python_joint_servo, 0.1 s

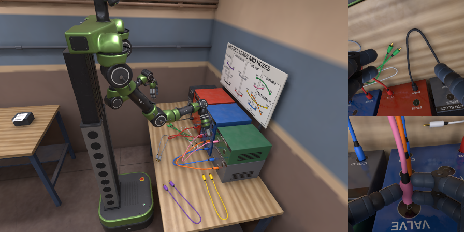R joints -20 27 67 -42 -96 -70, 645 -102 193, 22 0 -98, -1 100 0, 8, tips 0 -12 127, 12 13 130, -12 13 130. L joints 36 -22 138 -10 -76 -148, 330 394 275, 19 -9 -98, 42 91 0, 70, tips 0 44 144, 12 -43 145, -12 -43 145. Torso joints 778. Base. Camera 164 -1067 1061, 19 80 -56, 98 -20 4
right.servo_j([-0.352, 0.473, 1.172, -0.732, -1.682, -1.222])
right.gripper.move(0.008)
right.move_thumb(0.000, -0.012, 0.127)
right.move_index(0.012, 0.013, 0.130)
right.move_middle(-0.012, 0.013, 0.130)
left.servo_j([0.624, -0.385, 2.409, -0.181, -1.321, -2.575])
left.gripper.move(0.070)
left.move_thumb(0.000, 0.044, 0.144)
left.move_index(0.012, -0.043, 0.145)
left.move_middle(-0.012, -0.043, 0.145)
torso.move(0.778)
base.move(0.000, 0.000, 0.000)

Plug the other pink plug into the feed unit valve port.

right.servo_j([-0.351, 0.474, 1.171, -0.731, -1.680, -1.222])
right.gripper.move(0.000)
right.move_thumb(0.000, -0.006, 0.125)
right.move_index(0.012, 0.007, 0.128)
right.move_middle(-0.012, 0.008, 0.128)
left.servo_j([0.621, -0.382, 2.407, -0.183, -1.322, -2.572])
left.gripper.move(0.071)
